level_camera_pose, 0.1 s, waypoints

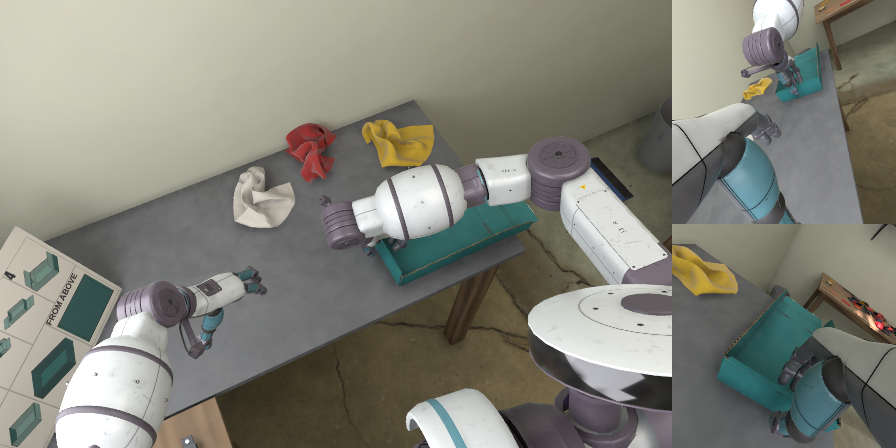R 74 1206 663, 0 100 0, 90 0 44, 41, tips 21 28 153, 30 89 155, 6 89 155. L -254 1072 431, 0 100 0, -63 0 -78, 119, tips 22 20 148, 30 -137 150, 6 -137 151. Base. Camera 2007, -3 85 52, 100 4 0
R519801416500600500590500544041t500500500i500500500m500500500 L437768358500600500437500422119t500500500i500500500m500500500 B500500500

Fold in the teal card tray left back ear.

R519792416500600500590500543045t500497500i500503500m500503500 Lt501500501
